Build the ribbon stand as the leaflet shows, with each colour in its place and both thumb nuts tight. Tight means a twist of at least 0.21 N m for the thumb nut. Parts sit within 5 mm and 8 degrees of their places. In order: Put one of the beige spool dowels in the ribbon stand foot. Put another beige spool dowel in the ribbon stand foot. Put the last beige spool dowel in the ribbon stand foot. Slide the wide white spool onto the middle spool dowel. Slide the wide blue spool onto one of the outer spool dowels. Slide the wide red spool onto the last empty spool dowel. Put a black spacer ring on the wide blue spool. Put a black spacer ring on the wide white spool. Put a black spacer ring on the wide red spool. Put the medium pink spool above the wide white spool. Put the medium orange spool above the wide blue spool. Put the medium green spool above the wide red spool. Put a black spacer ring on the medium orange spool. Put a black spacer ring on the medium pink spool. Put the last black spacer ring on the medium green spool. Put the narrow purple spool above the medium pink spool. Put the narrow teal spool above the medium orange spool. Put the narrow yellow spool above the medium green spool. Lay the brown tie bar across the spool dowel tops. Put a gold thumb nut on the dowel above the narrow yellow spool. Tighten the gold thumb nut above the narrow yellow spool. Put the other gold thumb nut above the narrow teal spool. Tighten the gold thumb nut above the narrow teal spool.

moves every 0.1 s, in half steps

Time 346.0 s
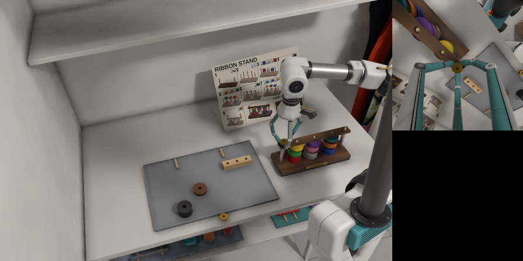C544 R563748483498600503414500450022t500482699i514505699m483510699e655686488

hold
R494496499
R494496499500500500500m516491494
hold
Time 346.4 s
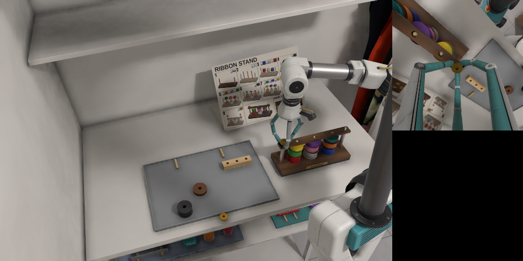C544 R563748483498600503411500454022t500482699i514506699m483510699e655686488

hold
R498498498500500500500
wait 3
R498498498500500500500
hold
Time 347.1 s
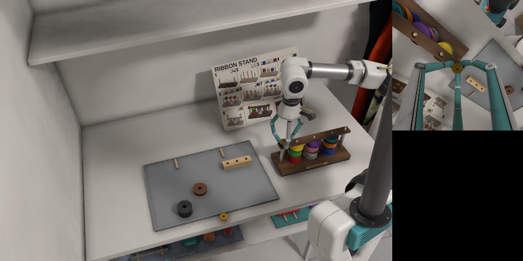C544 R563748483498600503411500455022t500483698i514506699m483511699e655686488

hold
hold
R496496497502484500500t500507498i485497495m511493496
R494494499502474500500t500502499i496499499m503498499
R494494499502474500500t500499500i501500500m500501500
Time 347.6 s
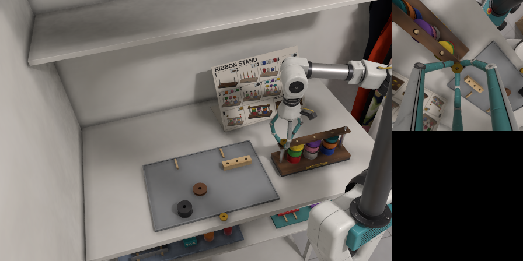C544 R563748483498600503415500448024t500482699i515506700m482510699e655686488

Rt500499500i501500500m499501500
Rt500499500i501501500m498502500
Rt500499500i501501500m497502500
Rt500495500i506505499m495503500
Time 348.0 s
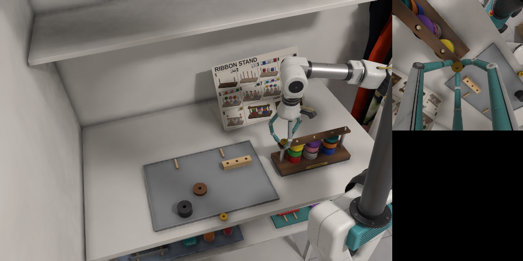C544 R563748483498600504417500444030t500479699i518507700m479512699e655686488

Rt500494500i507506499m497502500
Ri505505500m499500500
Rt500499500i501502500
R500498498
R500500500500492500500
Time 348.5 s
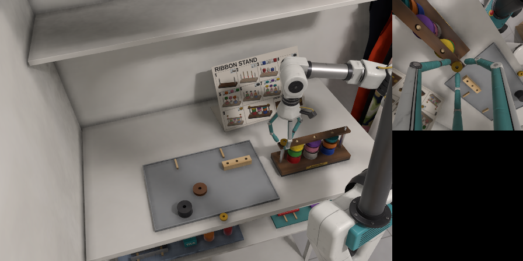C544 R563748483498600504417500444040t500473699i523513699m477513699e655686488

R500500500500456500500
R498500500500414500500
R498498498500382500500
R498496498500368500500e506506499
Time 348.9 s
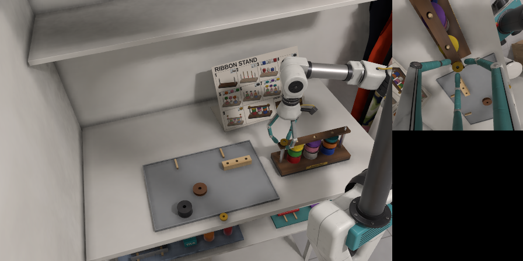C544 R563748481497600502444500417040t500474699i523513699m477513699e655687488

R500496498500364500500
R500498498500364500500
R500498498500362500500
R498498498500362498500
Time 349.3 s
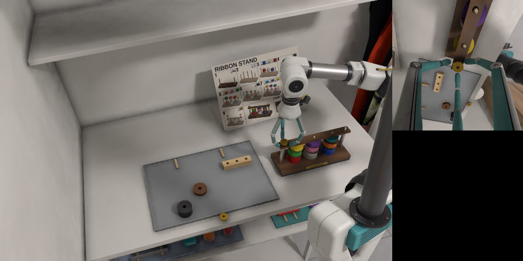C544 R565748478496600499518500402040t500474699i523513699m477513699e655688488

R499498496500362500500
R499498496500362500500e506506499
R501498496500364500500
R500496498502364500500
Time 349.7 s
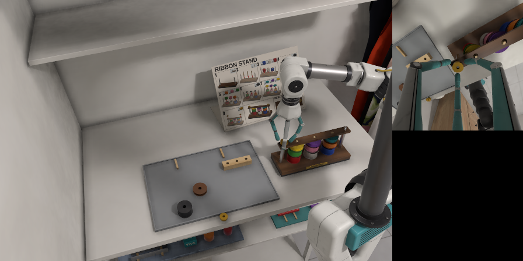C544 R569748477498600496582499443040t500474699i523513699m477513699e655690488

R498498498502364500500
R498498498500362500500
R499498496500362500500
R499498496500362500500e504506499
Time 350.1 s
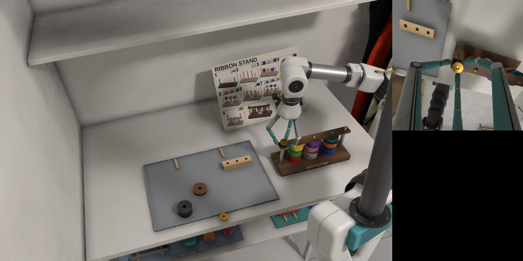C544 R573748479501600496598500517040t500474699i523513699m477513699e654691489

R498498498500362500500
R498498498500362500500
R498498498500362500500
R498498498500364500500
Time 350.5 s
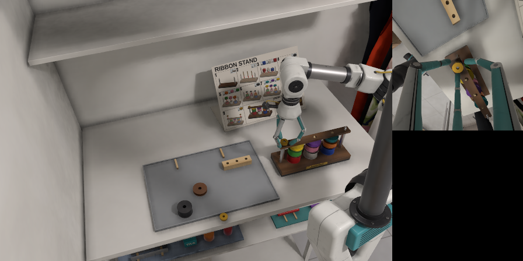C544 R573748483503600498557500582040t500474699i523513699m477513699e654692489

R500496498500364500500e504504499
R501496496500362500500
R501498496500362500500
R499498496500362500500
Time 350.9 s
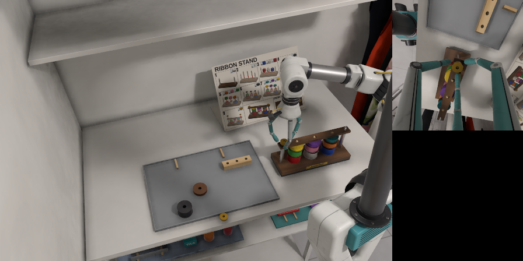C544 R571748487504600501483500599040t500474699i523513699m477513699e654693489

R498498498500362500500
R498498498502362500500e504504499
R498498498502364500500
R498498498502370500500
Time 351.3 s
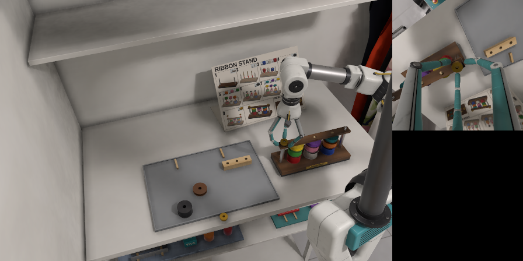C544 R567748488502600504418499558040t500474699i523513699m477513699e654694489

R498498498500406498500
hold
hold
R501498496500496500500t500501500i498499500m502499500
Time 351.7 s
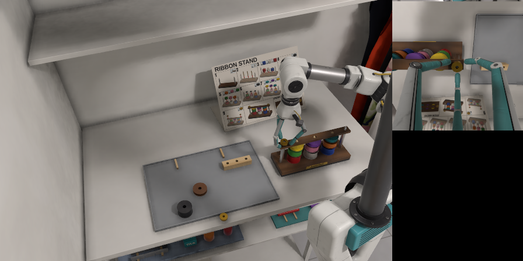C544 R565748487501600504402500520040t500474699i523513699m477513699e653695489

Rt500504500i496498500m503498500
Rm503498500
Rt500504500i496498500m503498500
Rt500504500i496498500m503498500
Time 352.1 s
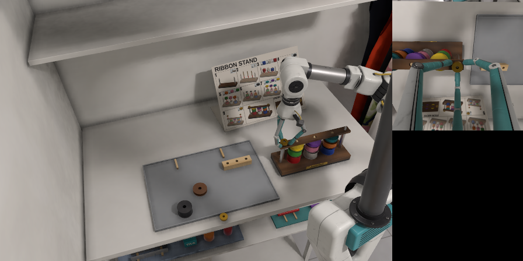C544 R565748487500600504402500520031t500478699i519511699m481511699e654695489

Rm503498500
Rt500499500i496498500m503498500
Ri501500500m503498500
R498498498500506500500t500502500i498499500m502499500
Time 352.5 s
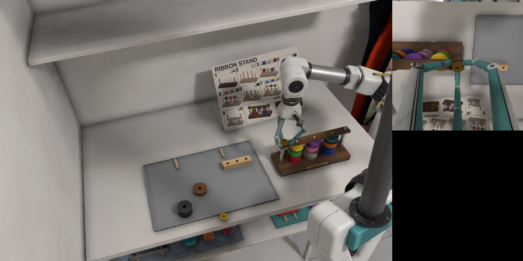C544 R565748487500600504402500520028t500478699i517510700m483509699e654695489

R498498498500544500500t500507498i492496497m507496497
R498498498500586500500
R498498498500620500500t500507498i490495497m508495497e509492497
R498496498500634500500t500508498i489495496m510494496
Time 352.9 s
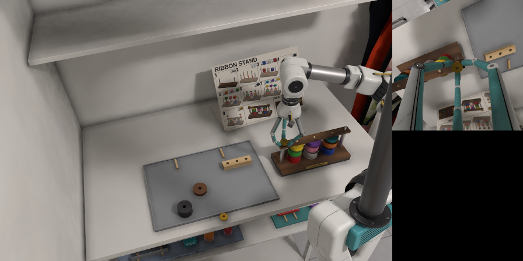C544 R567748488502600503422500562024t500481699i516508699m485509699e654694489

R498496498500640500500i488495496m511493496
R498496498502640500500t500508498
R498496498502640500500
R499496496502640500500
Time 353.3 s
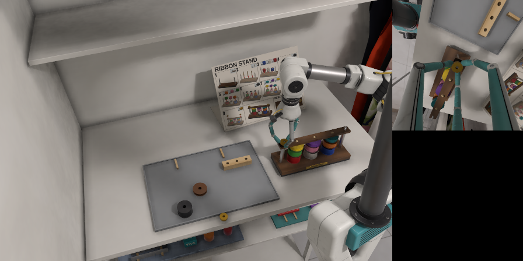C544 R571748487504600501490499599024t500481699i516508699m484509699e654693489

R499496496500642500500e509492497
R499496496500642500500
R498496498500642500500i488496496m511492496
R498496498500640500500
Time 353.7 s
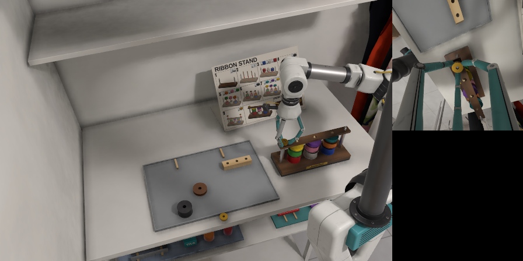C544 R574748483504600498565499576024t500482699i516509699m484510699e654692489

R498496498502640500500
R499496496502640500500e509492497
R499496496502640500500
R499496496500640500500
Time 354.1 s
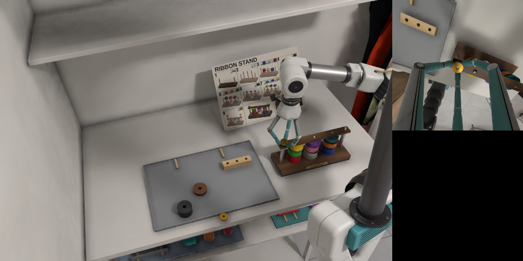C544 R572748479501600496600499507024t500482699i516509699m484510699e654691489

R498496498500640500500i487495496m512491496
R498496498500642500500t500509497i485494495m514490495
R496496497502642500500t500510497i483493494m516489494e509490497
R497496495502642500500t500511497i482492494m517488493
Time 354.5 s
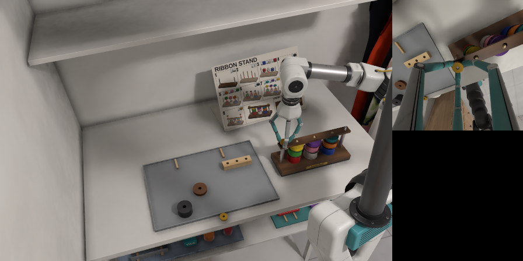C544 R569748477498600497574499433024t500482698i516510699m484510699e655690488

R497496495502640500500
R497496495500640500500t500510497
R496496497500640500500
R496496497500640500500e509494497
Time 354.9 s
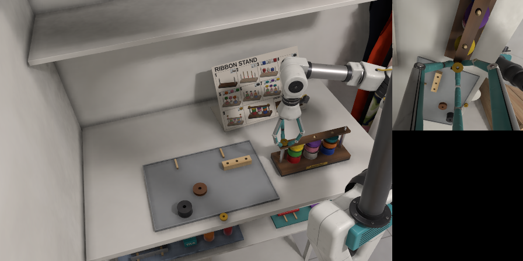C544 R565748478496600499504500400023t500482698i516509699m485510699e655689488

R496494497500640500500i481494494m516488494
R496494497502640500500
R498496498502642500500e511488496
R496496497502634500500
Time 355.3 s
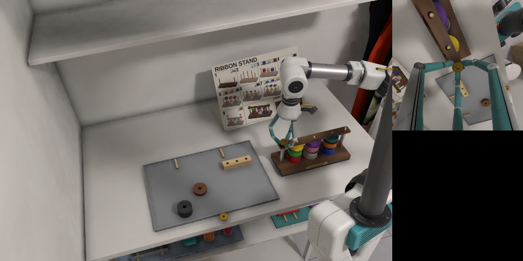C544 R563748482497600503431500428023t500482698i516509699m485509699e655687488

R498494498500596500500
R496496497500554500500
hold
hold
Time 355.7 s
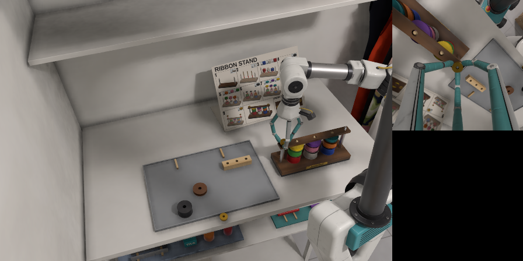C544 R563748483498600503411500454023t500482699i515509699m484509699e655686488

hold
hold
R498494500500484502500t500506498i490497497m508495497
R498494500500474500500t500501500i500500501m500500501
R498496500500474500500t500499500i501500500m499501500
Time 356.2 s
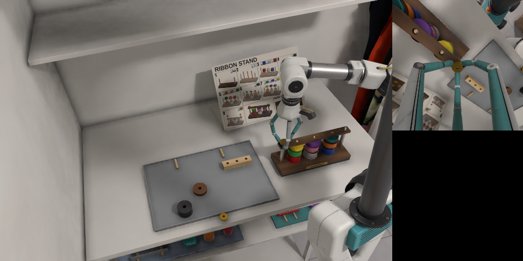C544 R563748483498600503414500449025t500481699i516510700m484509699e655686488

R498496498502476500500t500499500i501500500m499501500
R500498498502450500500t500498500i501500499m498501499
R500498498500412500500t500498500i502501499m497501500
R500498498500382500500t500497500m497501500
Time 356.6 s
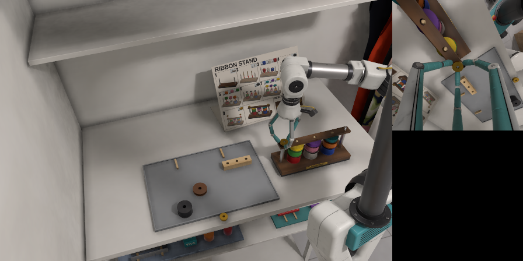C544 R563748482497600503430500429030t500478699i518511699m481510699e655687488

R498498498500368500500t500499500i503502500m498502500e506508499
R500498498500364500500t500499500m498502500
R501498496500364498500
R501498496500362498500t500499500
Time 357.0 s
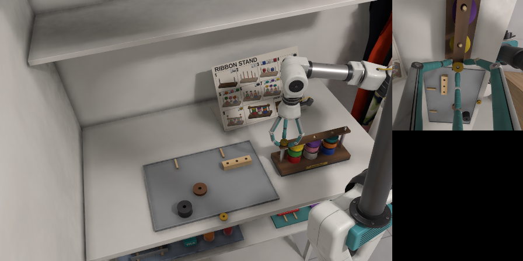C544 R565748478496600500498499400036t500476699i521512699m479512699e655688488

R498498498500362500500
R498498498500362500500e506506499
R498498498500364500500
R499498496500364500500
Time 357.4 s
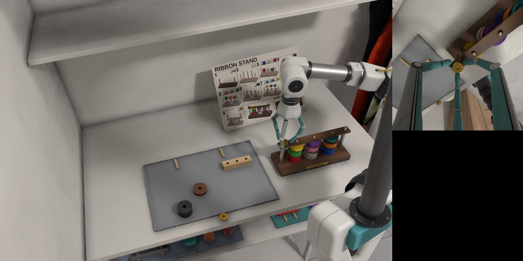C544 R568748477498600497569499428036t500476699i521512699m479512699e655689488

R499498496500362500500
R501498496500362500500
R500498498500362500500
R498498498500364500500e506506499
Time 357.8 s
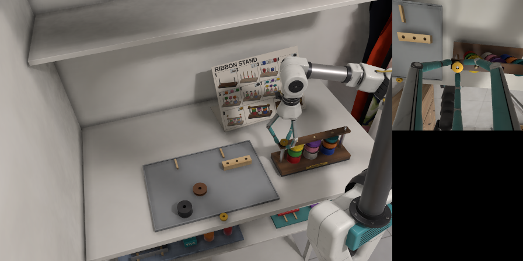C544 R572748478500600496599499488036t500476699i521512699m479512699e655691489

R498498498500364500500
R498498498500364500500
R498496498500362500500
R498498498500362500500
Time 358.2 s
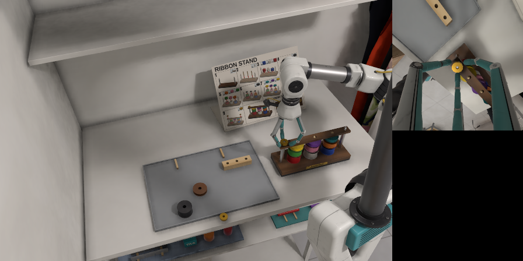C544 R574748482503600497573499569036t500476699i521512699m479512699e654692489

R498496498500362500500e506506499
R501498496500362500500
R501496496500362500500
R501498496500364500500
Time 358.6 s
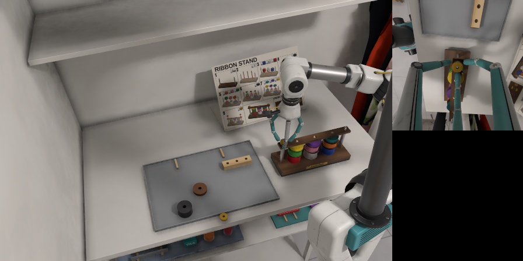C544 R572748486504600501502499600036t500476699i521512699m479512699e654693489

R498498498500364500500
R498498498500364500500e504506499
R498498498500362500500
R499496496500362500500
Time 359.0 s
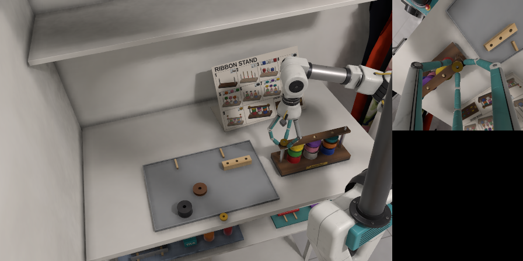C544 R569748488503600503439499579036t500476699i521512699m479512699e654694489

R501498496500370500500
R499498496500406498500
R498498498500448498500
hold
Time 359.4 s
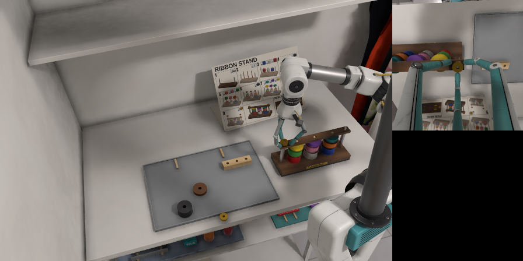C544 R565748487501600504403500522036t500476699i521512699m479512699e654695489

Rt500502500i498499500m502499500
Rt500504500i496498500m504498500
Rm504498500
Rt500504500i496498500m504498500
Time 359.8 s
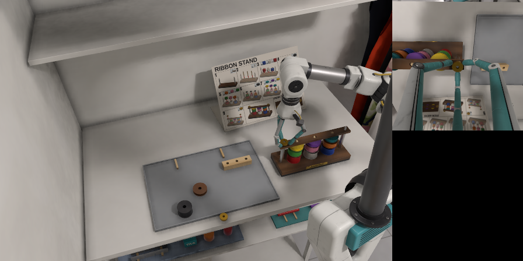C544 R565748487501600504402500520030t500479699i518511699m481511699e653695489

Rt500504500i496498500m504498500
Rt500499500i501500500m504498500
R500498498500508500500t500501500i499499500m501499500
R500498498500544500500t500507498i492495497m507496497e509494497
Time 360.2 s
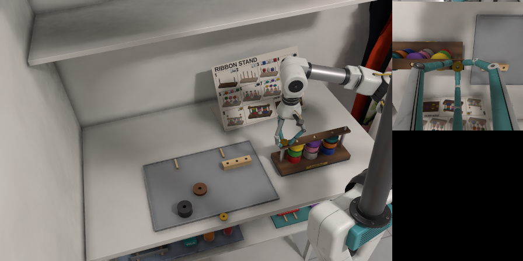C544 R565748487501600504402500520027t500479699i518511700m484509700e653695489

R501498496502588500500t500511497i486492496m511493496
R499498496502620500500i486493495
R498496498502634500500m510492496
R498498498500638502500
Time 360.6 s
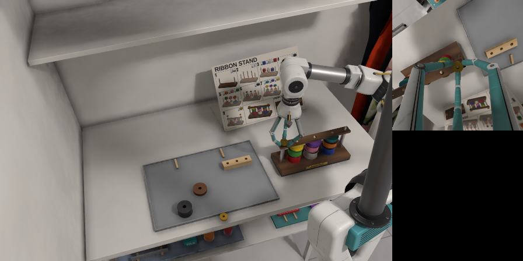C544 R568748488503600503429500570024t500481699i517509699m485510699e654694489

R498498498500640502500i486495496m511492496e507496497
R498498498500642502500t500509497
R498496498500642500500m512492495
R498498498500640500500t500510497
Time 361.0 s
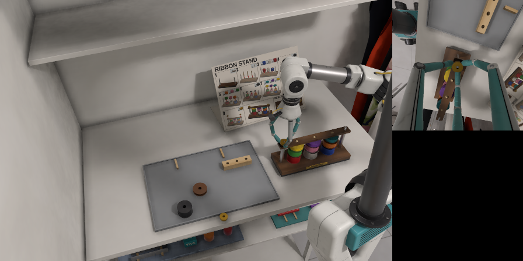C544 R572748486504600500501500600024t500481699i516509699m485509699e654693489

R498498498500640500500t500509498i488495496m511493496e507492497
R498498498502640500500
R498496498502642500500
R498498498500640500500
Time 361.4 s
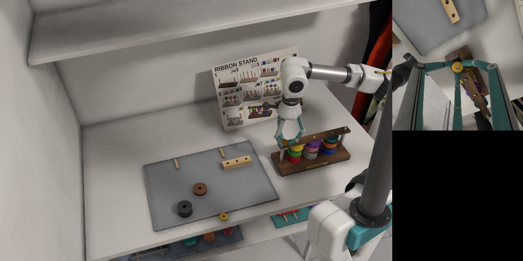C544 R574748482503600498572499569024t500481699i516509699m485509699e655692489

R498498498500640500500
R498498498500640500500e509492497
R498496498500642500500
R498496498500642500500
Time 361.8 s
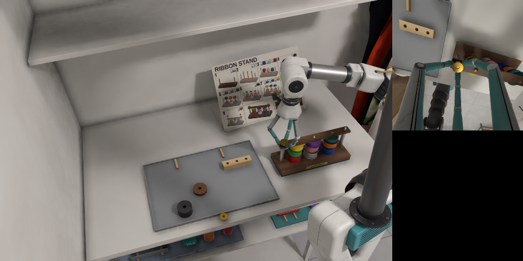C544 R572748479501600496600500507024t500482699i516509699m484510699e655691488

R500496498500640500500t500507498i487495496m512491496
R500496498500640500500
R498496498500640500500e507490497
R498496498500640500500
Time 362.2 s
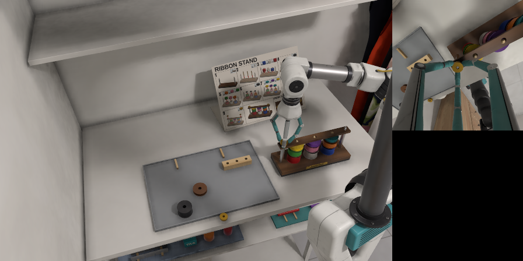C544 R568748477497600497567500426024t500482699i515510699m484509699e655690488

R498496498500640500500
R498498498500642500500t500508498m514491495
R498496498500642498500t500510497i485493495m515490494
R498496498500642498500t500511496i483492494m517489493e502490498
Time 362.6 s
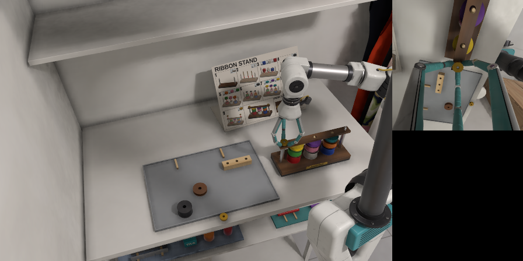C544 R564748479496600500493499400024t500482699i516510699m485510699e656689488

R498496498500640500500i482492493
R498496498502640500500m517488493
R498496498502632500500i481492493
R498496498500596500500
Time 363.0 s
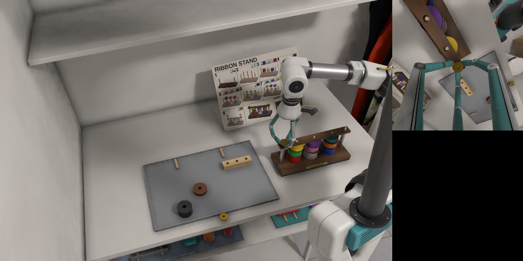C544 R563748482497600503424500435023t500482698i516510699m485510699e655687488

R498496498500554500500
hold
hold
hold
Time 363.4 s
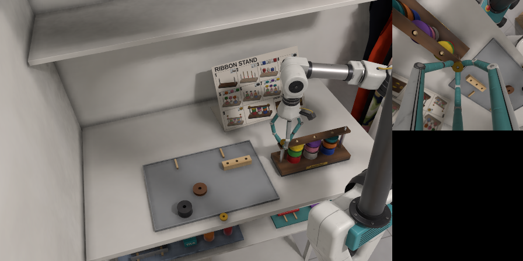C544 R563748484498600503411500454023t500482698i516509699m485509699e655687488

hold
R498496498500486500500t500506498i490497497m509494497
R498496498500474500500t500499500i500500501m500500501
R498496498500476500500i501500500m499501500
R498498498500478500500t500499500i501500500m499501500
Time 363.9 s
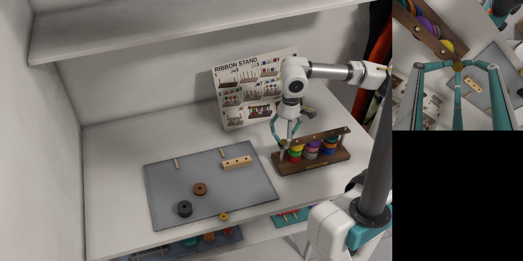C544 R563748483498600503415500447026t500480699i517511700m484510700e655687488

R499500496500450500500t500499500i502500499m499501499e504502499
R499500496500412500500t500498500i502501500m498501500
R499498496500382500500t500497500i503501500m498502500
R501498496500370500500t500499500i502501500
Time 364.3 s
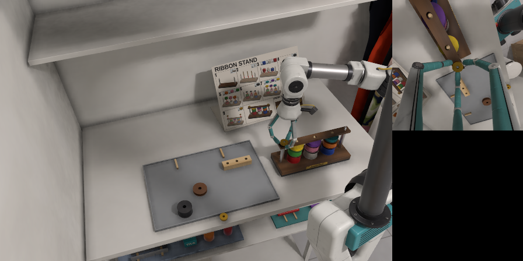C544 R563748481496600502444499417032t500478699i520511700m482511699e655687488

R501498496502364500500t500499500i502501500m497501500e502506498
R501498496502364500500t500499501
R498498498502362500500t500498501
R498498498500362500500
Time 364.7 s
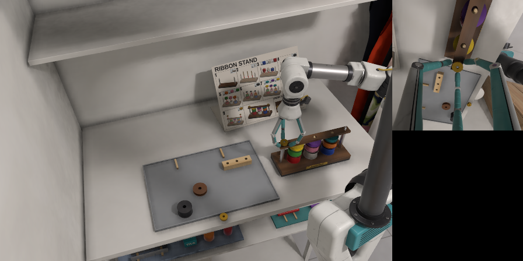C544 R565748477496600499517500402036t500476700i521512700m479512700e655689488

R498498498500362498500
R498498498500364498500e502506500
R499498496500364500500
R501496496500364500500
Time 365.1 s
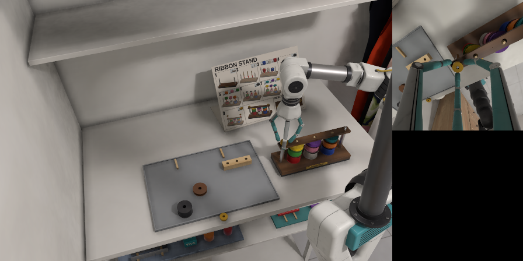C544 R569748477498600497582499442036t500475700i521512700m479512700e655690488

R501496496500362500500
R500496498500362500500
R498498498500362500500e506506499
R498498498500364500500
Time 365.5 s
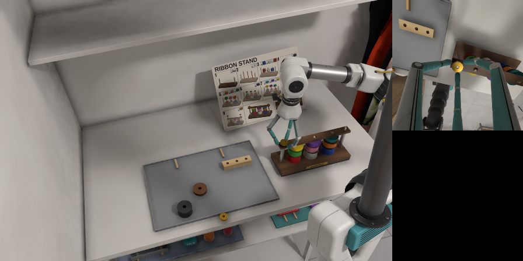C544 R573748479501600496599499517036t500475700i521512700m479512700e655691489

R498498498500364500500
R499498496500362500500
R498498498500362500500
R500498498500362500500e504506499
